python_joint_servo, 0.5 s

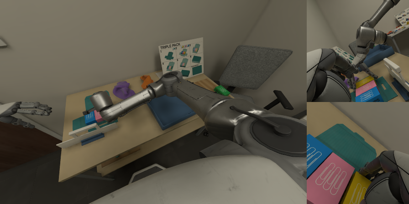R joints 69 18 -85 102 30 -85 97, 589 113 28, 0 -1 -100, 99 11 0, 103, tips 9 -10 132, 25 109 136, 6 109 136, -11 109 132. L joints 32 71 -21 80 141 -88 -72, 547 401 152, -12 -50 -86, -10 86 -49, 104, tips 9 10 133, 25 -112 135, 6 -112 136, -11 -113 131. Torso joints 674. Base. Camera 127 -24 587, 59 -23 -78, -36 -93 0
right.servo_j([1.196, 0.323, -1.485, 1.785, 0.520, -1.480, 1.686])
right.gripper.move(0.103)
right.move_thumb(0.009, -0.010, 0.132)
right.move_index(0.025, 0.109, 0.136)
right.move_middle(0.006, 0.109, 0.136)
right.move_ring(-0.011, 0.109, 0.132)
left.servo_j([0.563, 1.238, -0.375, 1.403, 2.466, -1.544, -1.254])
left.gripper.move(0.104)
left.move_thumb(0.009, 0.010, 0.133)
left.move_index(0.025, -0.112, 0.135)
left.move_middle(0.006, -0.112, 0.136)
left.move_ring(-0.011, -0.113, 0.131)
torso.move(0.674)
base.move(0.000, 0.000, 0.000)

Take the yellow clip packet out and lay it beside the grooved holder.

right.servo_j([1.195, 0.323, -1.486, 1.784, 0.519, -1.479, 1.686])
right.gripper.move(0.078)
right.move_thumb(0.009, 0.025, 0.137)
right.move_index(0.023, 0.092, 0.139)
right.move_middle(0.007, 0.100, 0.136)
right.move_ring(-0.011, 0.106, 0.132)
left.servo_j([0.564, 1.237, -0.375, 1.402, 2.465, -1.545, -1.254])
left.move_middle(0.006, -0.112, 0.135)
